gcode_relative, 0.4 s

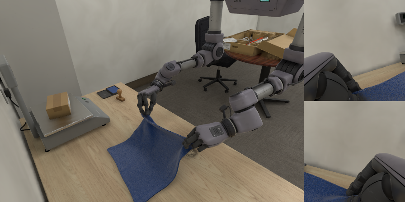R 543 -129 136, 45 49 -75, 86 -2 51, 1, tips 12 39 125, 21 52 126, 5 58 124, -12 43 56, -28 40 51. L 543 134 137, 45 -49 -75, -86 -2 -50, 0, tips 15 -37 126, 21 -51 126, 5 -48 125, -12 -43 55, -28 -40 51. Base. Camera 924 544 649, -45 -74 -51, -83 55 -7

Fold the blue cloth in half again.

T1 G91 G1 X-48.6 Y-0.6 Z-44.7 A0.0 B0.0 C0.0 S0.0
T2 G91 G1 X-48.1 Y-0.2 Z-45.1
